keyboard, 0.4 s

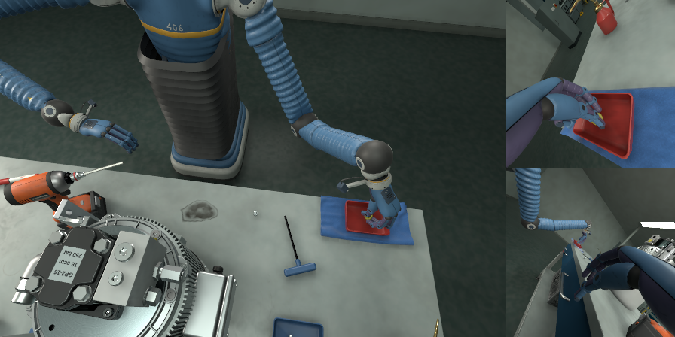R -417 795 505, 58 79 -21, 74 -61 -27, 30, tips 15 19 144, 23 64 142, 6 64 142, -11 65 137. L 364 802 259, 1 100 -1, -61 1 80, 14, tips 14 -26 144, 24 -53 141, 6 -58 142, -9 -32 65. Camera 837, 1 88 47, 100 -1 0

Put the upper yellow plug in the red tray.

R> x1 L> a1 f2 s1 i1 x4
